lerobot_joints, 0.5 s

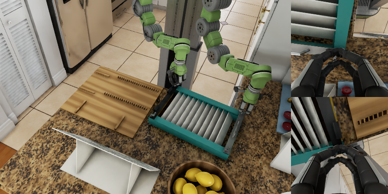R joints -54 -15 58 70 60 -148 -137, 314 120 80, 0 0 -100, -33 -94 0, 0, tips 18 -4 145, 18 5 146, -18 5 146, -18 -4 146. L joints 50 -7 50 71 118 150 69, 348 517 80, 1 0 -100, -100 -2 -1, 0, tips 19 3 146, 18 -6 146, -18 -4 146, -18 5 146. Torso joints 847. Base. Camera 1360 385 1053, -64 -28 -72, -43 90 3
{"right_j1.pos": -53.5, "right_j2.pos": -15.4, "right_j3.pos": 58.5, "right_j4.pos": 69.5, "right_j5.pos": 60.0, "right_j6.pos": -147.6, "right_j7.pos": -137.5, "right_grip.pos": 0, "right_thumb_x.pos": 18.5, "right_thumb_y.pos": -4.2, "right_thumb_z.pos": 145.1, "right_index_x.pos": 18.4, "right_index_y.pos": 4.5, "right_index_z.pos": 146.0, "right_middle_x.pos": -18.4, "right_middle_y.pos": 4.8, "right_middle_z.pos": 146.2, "right_ring_x.pos": -18.4, "right_ring_y.pos": -4.1, "right_ring_z.pos": 145.7, "left_j1.pos": 50.3, "left_j2.pos": -6.9, "left_j3.pos": 49.7, "left_j4.pos": 71.1, "left_j5.pos": 118.4, "left_j6.pos": 150.3, "left_j7.pos": 69.1, "left_grip.pos": 0, "left_thumb_x.pos": 19.0, "left_thumb_y.pos": 2.7, "left_thumb_z.pos": 145.6, "left_index_x.pos": 18.4, "left_index_y.pos": -6.0, "left_index_z.pos": 145.7, "left_middle_x.pos": -18.4, "left_middle_y.pos": -4.0, "left_middle_z.pos": 145.6, "left_ring_x.pos": -18.4, "left_ring_y.pos": 4.7, "left_ring_z.pos": 146.4, "t1.pos": 847.4, "forward.pos": 0.0, "left.pos": 0.0, "turn_left.pos": 0.0}

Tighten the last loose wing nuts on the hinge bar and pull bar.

{"right_j1.pos": -53.6, "right_j2.pos": -21.2, "right_j3.pos": 71.4, "right_j4.pos": 58.0, "right_j5.pos": 53.1, "right_j6.pos": -138.5, "right_j7.pos": -80.3, "right_grip.pos": 0, "right_thumb_x.pos": 18.5, "right_thumb_y.pos": 26.5, "right_thumb_z.pos": 122.9, "right_index_x.pos": 18.4, "right_index_y.pos": -39.2, "right_index_z.pos": 109.3, "right_middle_x.pos": -18.4, "right_middle_y.pos": -38.8, "right_middle_z.pos": 108.5, "right_ring_x.pos": -18.4, "right_ring_y.pos": 38.9, "right_ring_z.pos": 109.1, "left_j1.pos": 50.3, "left_j2.pos": -11.9, "left_j3.pos": 60.4, "left_j4.pos": 61.9, "left_j5.pos": 124.6, "left_j6.pos": 142.4, "left_j7.pos": 11.2, "left_grip.pos": 0, "left_thumb_x.pos": 18.7, "left_thumb_y.pos": -28.2, "left_thumb_z.pos": 122.5, "left_index_x.pos": 18.4, "left_index_y.pos": 37.2, "left_index_z.pos": 109.7, "left_middle_x.pos": -18.4, "left_middle_y.pos": 38.5, "left_middle_z.pos": 108.9, "left_ring_x.pos": -18.4, "left_ring_y.pos": -39.4, "left_ring_z.pos": 108.4, "t1.pos": 847.3, "forward.pos": 0.0, "left.pos": 0.1, "turn_left.pos": 0.0}
